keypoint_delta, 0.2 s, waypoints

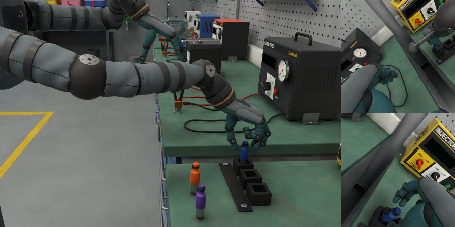R 192 347 689, 9 100 0, 99 -9 7, 35, tips 15 22 124, 24 72 125, 6 72 125, -10 40 66, -21 39 59. L -22 177 845, 0 100 0, -100 0 -7, 96, tips 15 12 123, 21 -106 124, 4 -106 125, -13 -107 122, -28 -104 102. Camera 426, 0 36 93, 100 -1 0

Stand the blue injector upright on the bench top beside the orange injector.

R499519500508499501494500500t500504500i500496500m500496500r500500500l500500500 L500500500500500500500499500
